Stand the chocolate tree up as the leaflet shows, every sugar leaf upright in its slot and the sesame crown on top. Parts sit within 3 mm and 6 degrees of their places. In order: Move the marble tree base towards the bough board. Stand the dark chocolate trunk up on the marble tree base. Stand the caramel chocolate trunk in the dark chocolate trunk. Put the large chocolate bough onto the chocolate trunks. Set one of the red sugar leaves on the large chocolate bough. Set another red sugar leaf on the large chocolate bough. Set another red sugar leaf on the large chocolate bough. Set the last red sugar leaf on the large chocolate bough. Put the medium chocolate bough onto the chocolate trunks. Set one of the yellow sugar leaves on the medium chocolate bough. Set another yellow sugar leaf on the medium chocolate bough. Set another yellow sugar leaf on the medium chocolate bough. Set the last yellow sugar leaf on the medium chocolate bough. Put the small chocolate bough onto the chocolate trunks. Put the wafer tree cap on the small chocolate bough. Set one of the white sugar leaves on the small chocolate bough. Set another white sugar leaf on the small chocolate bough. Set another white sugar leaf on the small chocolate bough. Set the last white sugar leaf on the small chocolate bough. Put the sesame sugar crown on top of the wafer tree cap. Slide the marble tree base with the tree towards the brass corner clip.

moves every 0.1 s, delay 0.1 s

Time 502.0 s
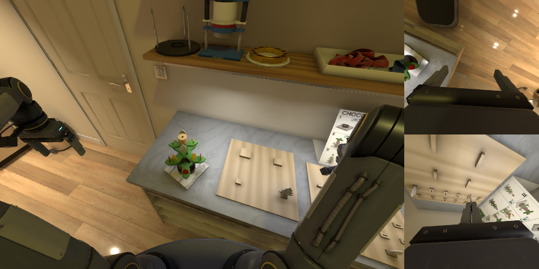C545 R650646336556582510483500599002e573544292 L384610336500600500400500497110e422540269

R460492525500489501500
R461493525500488501500
R463494523500488500500
R463495523500488500500e491496495
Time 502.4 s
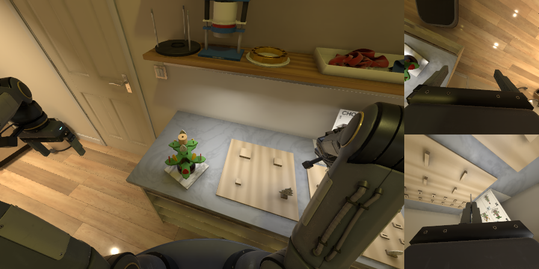C545 R634643347554582519466500594002e567541289 L384610336500600500400500497110e422540269

R462494524500488500500
R462493524500488500500
R461492522500488500500
R460489516500487500500
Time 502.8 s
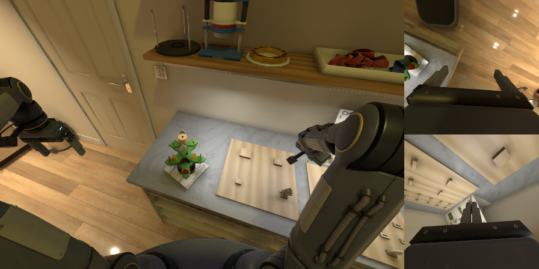C545 R617640358550582528450500587002e563540287 L384610336500600500400500497110e422540269

R458487508500487501500
R457485505500486501500
R457485504500486500500
R456486505500486500500
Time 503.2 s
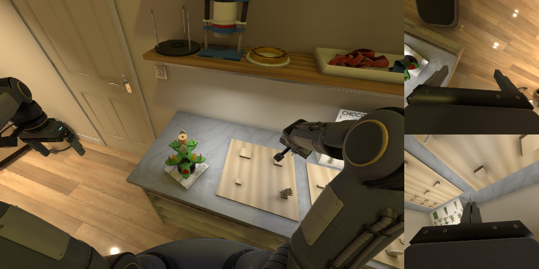C545 R599635362543582537434500575002e563537279 L384610336500600500400500497110e422540269

R456486504500486500500
R455485504500485500500
R454485503500485500500
R456486502500486501500
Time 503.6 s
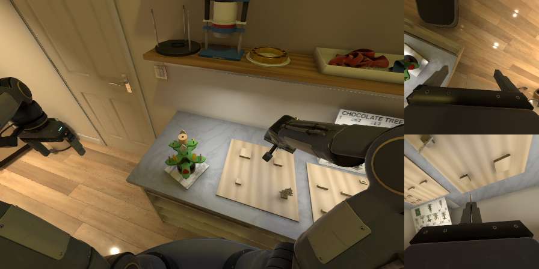C545 R583629364535582545421500561002e565536273 L384610336500600500400500497110e422540269

R457486502500486501500
R457486502500486500500
R455485502500486500500
R456485501500486500500
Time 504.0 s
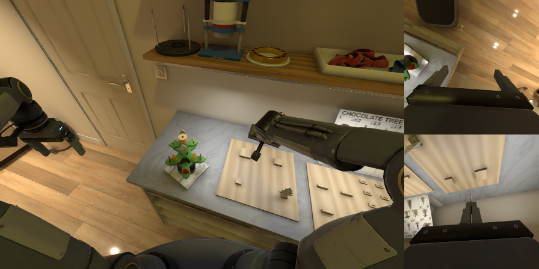C545 R561623365524582552409501541002e566535269 L384610336500600500400500497110e422540269

R457486501500486501500
R456486501500486501500
R455487501500487500500
R455488500500489500500
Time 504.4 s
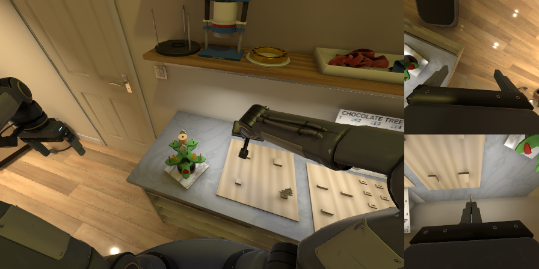C545 R542617366513582555402500522002e564535269 L384610336500600500400500497110e422540269

R455489498500491500500
R455489498500492501500
R455490497500492501500
R455490497500492500500
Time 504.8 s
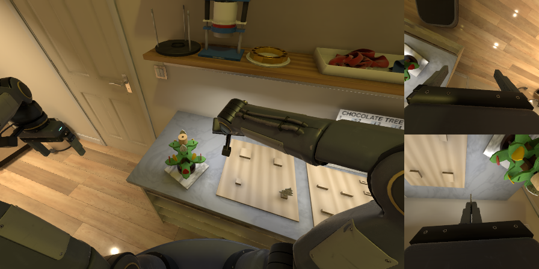C545 R525613366506582556401500510002e560535271 L384610336500600500400500497110e422540269

R455490498501492500500
R454490498501491500500
R458491497500492500500
R474494498500495500500
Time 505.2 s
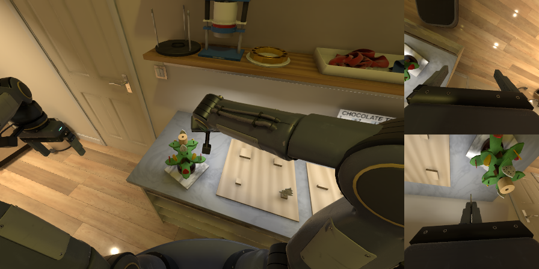C545 R505609365499582557400500498002e552535274 L385610336500600500400500497110e422540269

R492498499500498501500
hold
hold
hold
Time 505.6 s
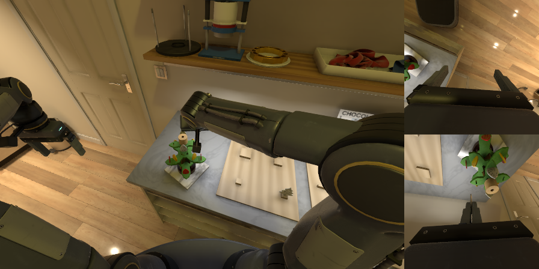C545 R498607365496582557400500494002e550536275 L385610336500600500400500497110e422540269

hold
R502499498
hold
R502499499
hold
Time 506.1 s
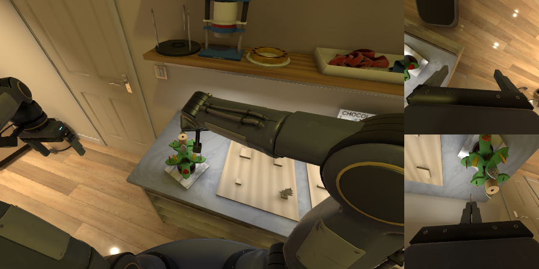C545 R498607365496582557400500494002e550535275 L384610336500600500400500497110e422540269

hold
hold
R482497500500498500500
R463495502500497500500
R456497504
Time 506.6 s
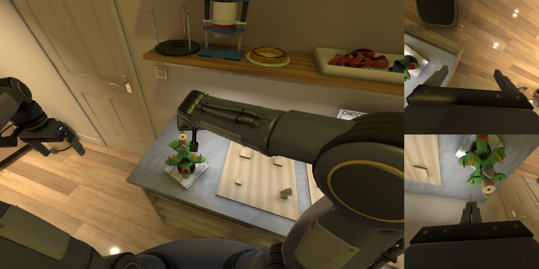C545 R491606365495583556400500491002e545536277 L384610336500600500400500497110e422540269

R457499506501499500500
R459502506
R464506506
R478521503
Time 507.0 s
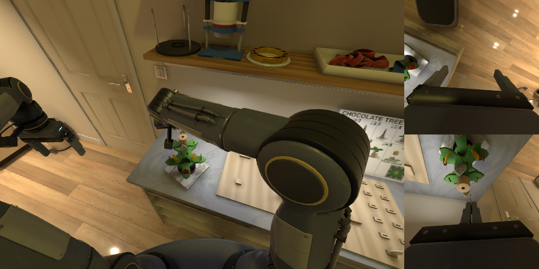C545 R473608368495582557400501491002e531540282 L385610336500600500400500497110e423540269

R493534500
R501532499
R503521499
R502509499
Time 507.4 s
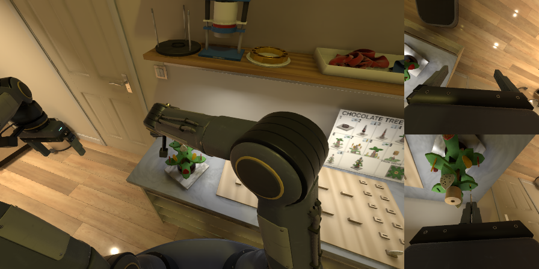C545 R471620369495582557400500490002e526543284 L385610336500600500400500497110e422540269

hold
hold
R501500498
R501501497
R501502497500499500500
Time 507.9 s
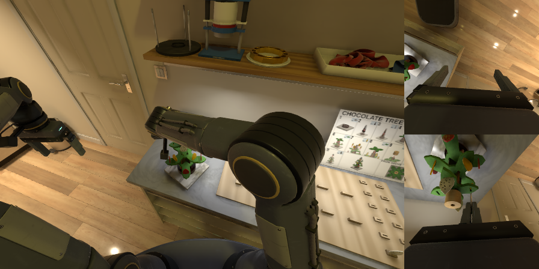C545 R471621368495582557400500491002e526543284 L385610336500600500400500497110e422540269

R501503497
R502503497
R502503497
R502503497
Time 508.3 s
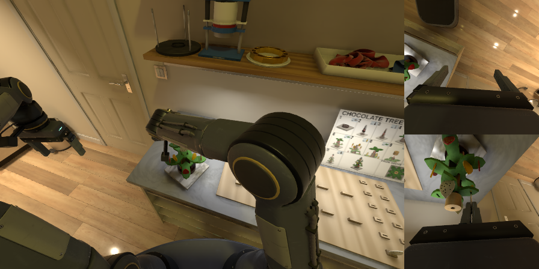C545 R471623368494582557401500490002e526543284 L385610336500600500400500497110e422540269

R502503497
R501502497500499500500
R501501498
hold
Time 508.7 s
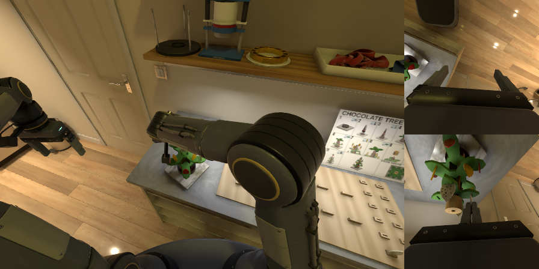C545 R471624367494582557401500489002e526543283 L385610336500600500400500497110e423540269

hold
R501499499
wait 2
R500499500
R500498501
R500498500
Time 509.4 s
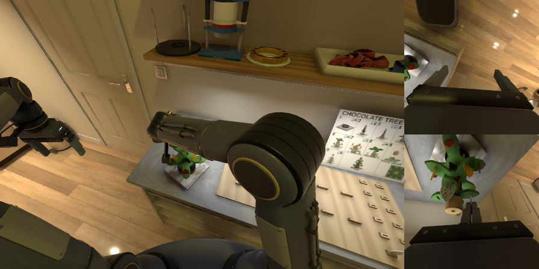C545 R471624367494582557401500489002e526543284 L385610336500600500400500497110e422540269

hold
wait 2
R501500499
hold
R501501499
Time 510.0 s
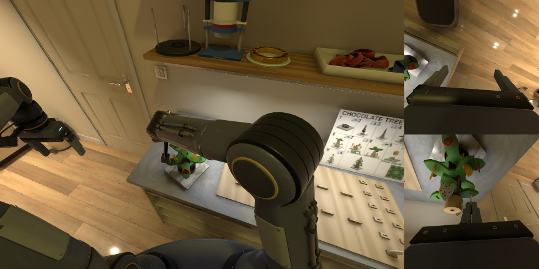C545 R471624367494582557401500489002e526543284 L385610336500600500400500497110e422540269

R501502499
hold
R501501499
R501501499
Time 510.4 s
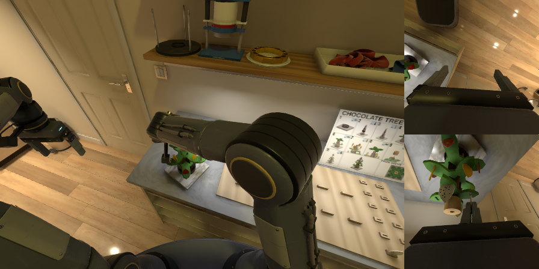C545 R471624367494582557401500489002e525543284 L385610336500600500400500497110e423540269

R501501499
R501501499
R501502499
R501502499
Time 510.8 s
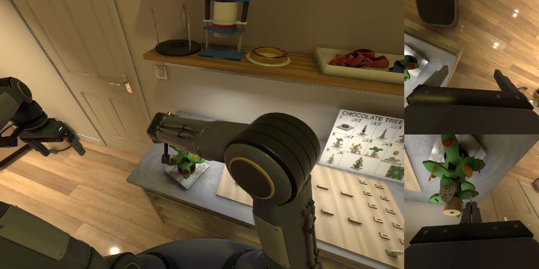C545 R471625367494582557401500489002e525543284 L385610336500600500400500497110e422540269

R501501499
hold
R501500499
hold
hold
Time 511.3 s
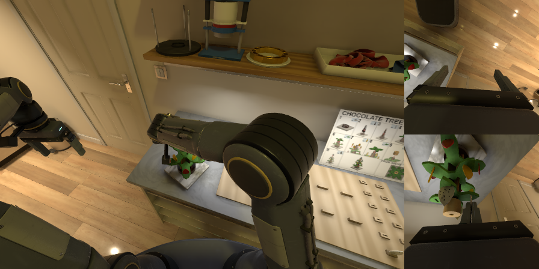C545 R471626367494582556401500489002e524543284 L385610336500600500400500497110e422540269

hold
R501499498500500500514
R501499498500500500508
hold
R501499499
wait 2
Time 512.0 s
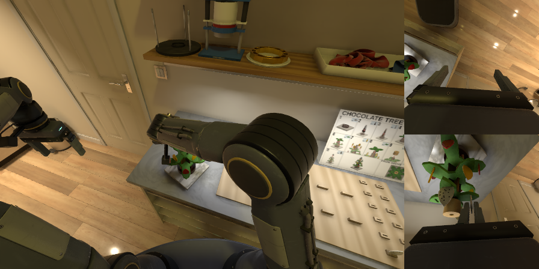C545 R471626367494582556401500489010e525543284 L385610336500600500400500497110e423540269

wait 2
R501496499
R501491499
R501485499
R501482499
R501481499
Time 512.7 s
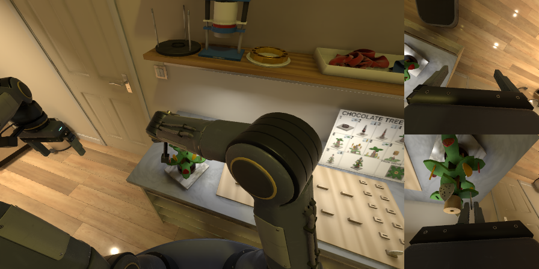C545 R471622367494582557401501489010e526542283 L385610336500600500400500497110e423540269

R502481499
R504481498
R506482498
R506485498
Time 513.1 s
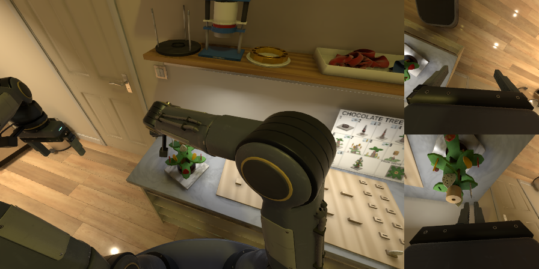C545 R471615367494582556401500489010e529541283 L385610336500600500400500497110e423540269

R505491498
R503495498
hold
hold
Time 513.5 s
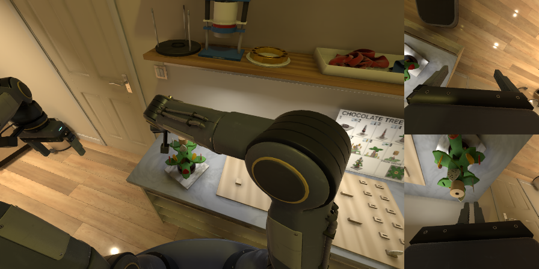C545 R473611367494582556401500489010e531540282 L385610336500600500400500497110e422540269

R501500499
R502500499
R509499498
R519498496500501500500
R532499494500502500500
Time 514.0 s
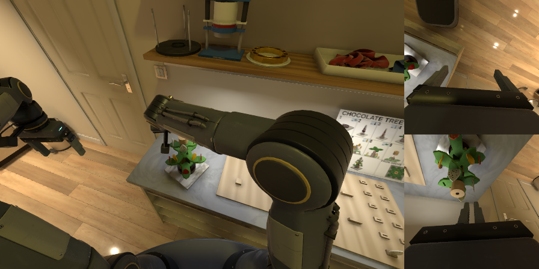C545 R475611366494582556401501489010e534539281 L385610336500600500400500497110e423540269

R542500491500502500500
R547499490500502501500
R547499492500503500500
R547502496500505500500
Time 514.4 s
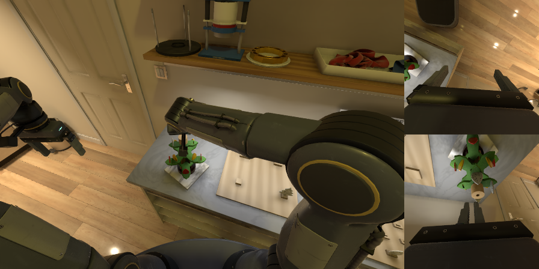C545 R492611363495582557400500492010e547536275 L385610336500600500400500497110e422540269

R547506499500506500500
R547509502499507500500
R548509503499508500500
R547509502500509500500
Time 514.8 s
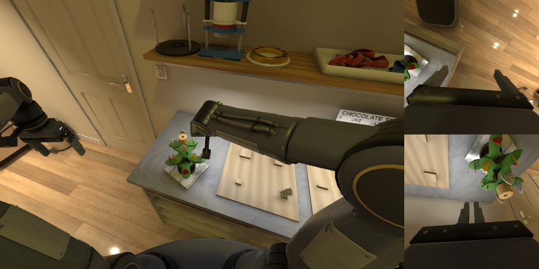C545 R512614364500583556400500501010e556535273 L384610336500600500400500497110e422540269

R546509501500509499500
R546509501500508499500
R546509501500508500500
R546508500500509500500
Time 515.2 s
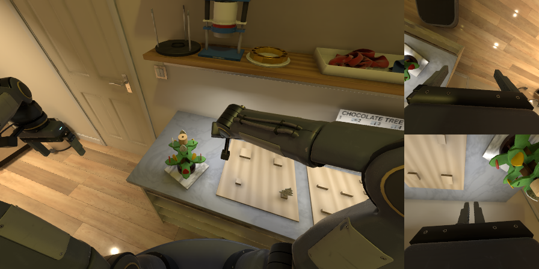C545 R531618365508583556401500513010e562535271 L384610336500600500400500497110e422540269

R548509498500511500500
R547511497500513500500
R546513496500514500500
R545513495500515499500
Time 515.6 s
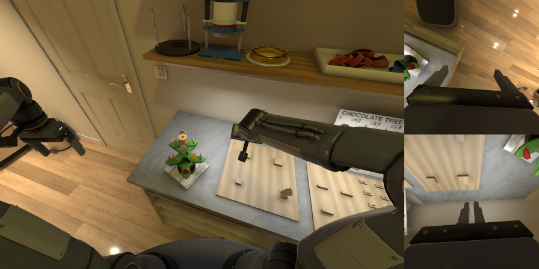C545 R548622365515583554404500527010e566535270 L384610336500600500400500497110e422540269

R546513494500515499500
R547512494500515500500e498500503
R546512494500514500500
R546512493500515500500
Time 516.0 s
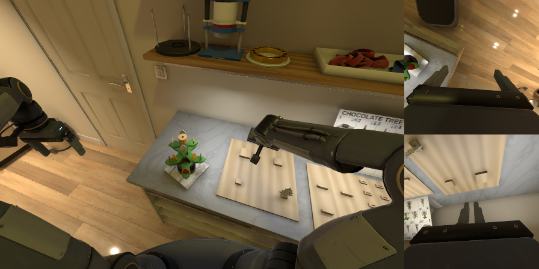C545 R568628363527583549412500548010e566536270 L384610336500600500400500497110e422540269

R547512493501515500500
R547512494501515499500
R546512494500514499512
R545511493500514500500
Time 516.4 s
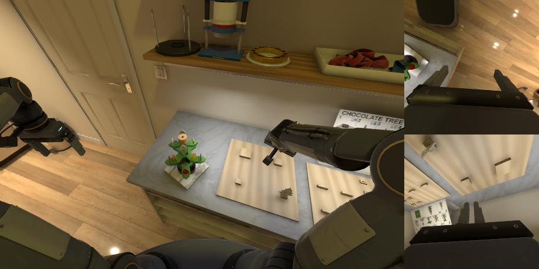C545 R590634361539582542426500567010e564536276 L384610336500600500400500497110e422540269

R545511493500515500500
R545511493500515500500
R544511491500514500500
R541509480500515500500
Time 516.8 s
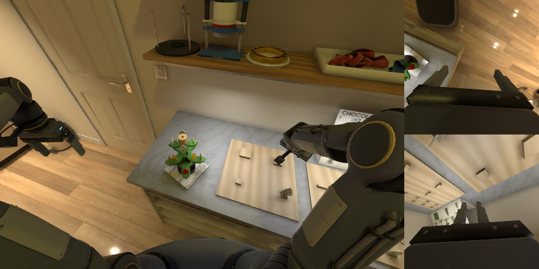C545 R609639358546583532442500582022e564539284 L384610336500600500400500497110e422540269

R534505469500515500500
R532505463500515499500
R532507463500515499500
R531508464500514500500
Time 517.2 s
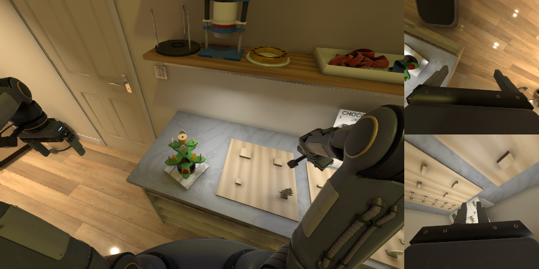C545 R622642348552583523459501591022e565539284 L384610336500600500400500497110e422540269

R531507463500514500500
R531506462500515500500
R530505463500515500500
R530505463500515500500
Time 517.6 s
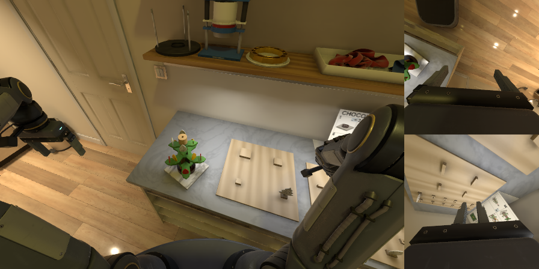C545 R637645331556583510482501598022e568540286 L384610336500600500400500497110e422540269

R530505465500515500500
R530506464500515499500
R530506463500515499500
R530506463500514500500
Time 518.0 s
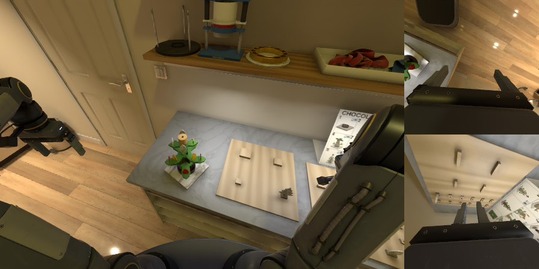C545 R650648316557582497504500600022e572542289 L384610336500600500400500497110e422540269

R530506462500514500500
R528506460500512500500
R525505459500508500500
R522505460500506500500
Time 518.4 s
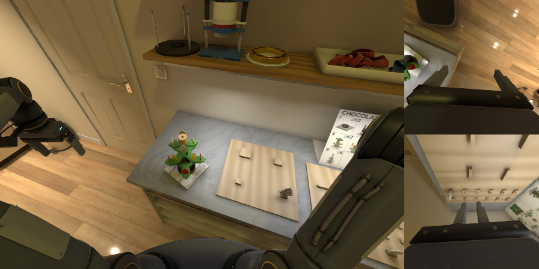C545 R662651300555582487523501597022e580545289 L384610336500600500400500497110e422540269

R520505462500506500500
R513503477
R505501491
hold
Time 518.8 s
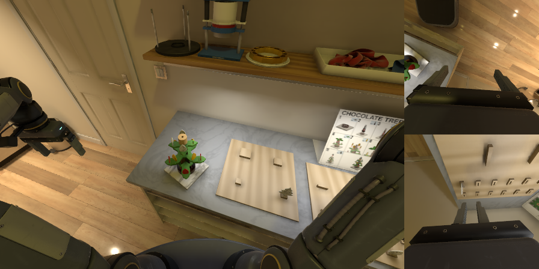C545 R669653288554583483529501596022e585547288 L384610337500600500400500497110e422540269

hold
hold
hold
R499499499
hold
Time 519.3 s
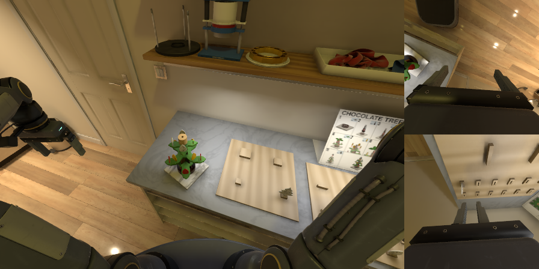C545 R669653288554582483529501596022e585546288 L384610337500600500400500497110e422540269

R499500499
hold
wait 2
R509502482500503500500
R518507467500505500500
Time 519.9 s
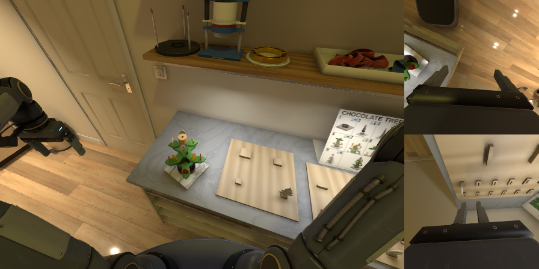C545 R669653288554582483529501596022e585547288 L384610337500600500400500497110e422540269

R518520469500504500500
R512530483
R506528493
R502519497
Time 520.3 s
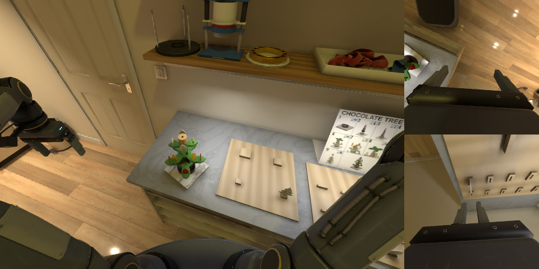C545 R676662277553582480533501594022e595554292 L384610337500600500400500497110e422540269

R500509498
hold
R499499499500501500500
hold
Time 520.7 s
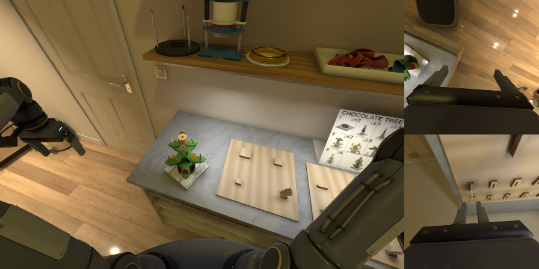C545 R676666276553582480533501594022e597556293 L384610337500600500400500497110e422540269

R500500499
R500500499
hold
R499501500
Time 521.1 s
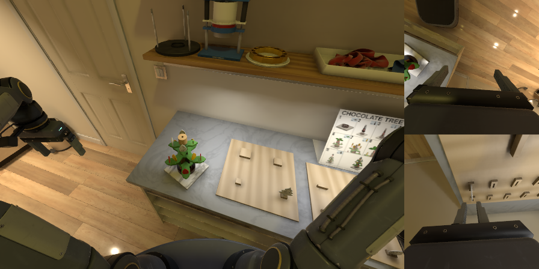C545 R676666276553582480534501594022e597556294 L384610337500600500400500497110e422540269

R499504500
R499505500
R500505500501499499500
R500506499
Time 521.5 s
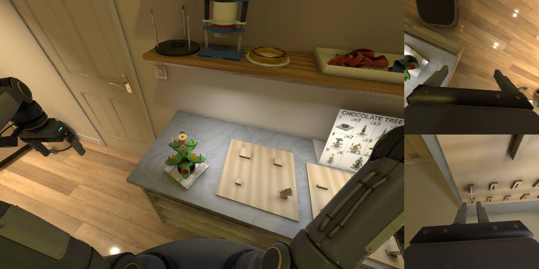C545 R676668277554582481533500594022e597558295 L384610337500600500400500497110e422540269

R499506499
R500506500
R500505499
R500505499
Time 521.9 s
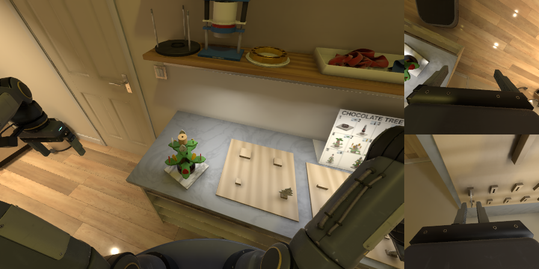C545 R676671277554582481533500594022e598560297 L384610337500600500400500497110e422540269

R499504499
R499504499
R499504499
R500504499
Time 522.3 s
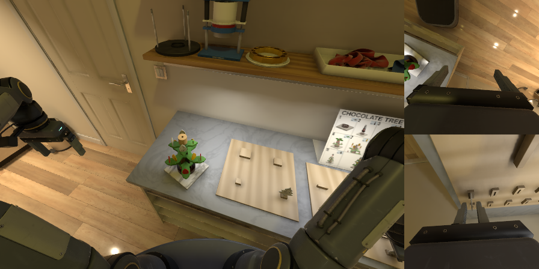C545 R676673277554582481533500594022e599562299 L384610337500600500400500497110e422540269

R500504499
hold
hold
hold
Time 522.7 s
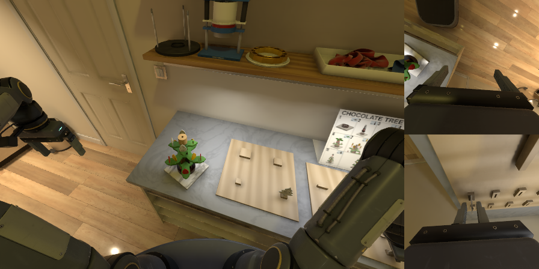C545 R676674277554582481533500594022e600563300 L384610337500600500400500497110e422540269

R500499500500500500497
R500499501500500500496
R500500501500500500508
hold
hold
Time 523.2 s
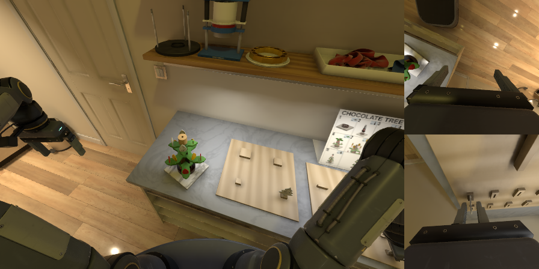C545 R676674277554582481533500594022e599563300 L384610337500600500400500497110e422540269

hold
hold
R500499499500500500497
hold
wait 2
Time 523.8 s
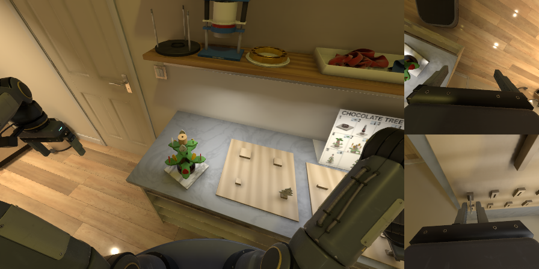C545 R676674277554582481533500594020e600563300 L384610337500600500400500497110e422540269

hold
R499499499500500500497
hold
R500500499500500500497
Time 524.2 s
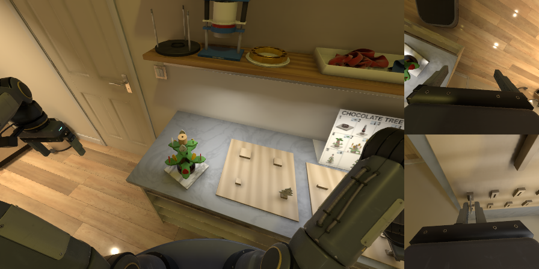C545 R676674277554582481533500594014e599563300 L384610337500600500400500497110e422540269

R500500499
R500499499501500500497
R499499499
R499499499500500500497
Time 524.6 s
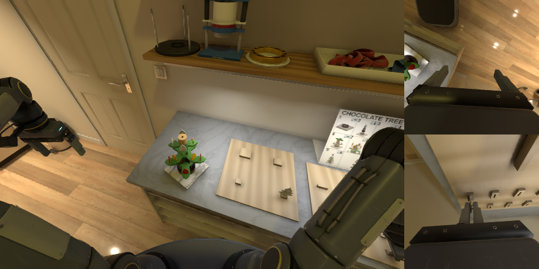C545 R676674277554582481533500594007e600562299 L384610336500600500400500497110e422540269

R500500499
hold
hold
hold
hold
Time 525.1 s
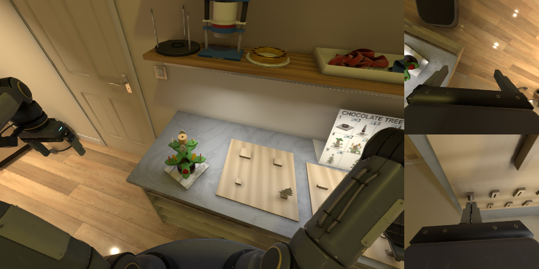C545 R676674277554582481533500594002e600563300 L384610337500600500400500497110e422540269

R500499499
R500497499
R500496499
R499495499
R499494499
R500493499
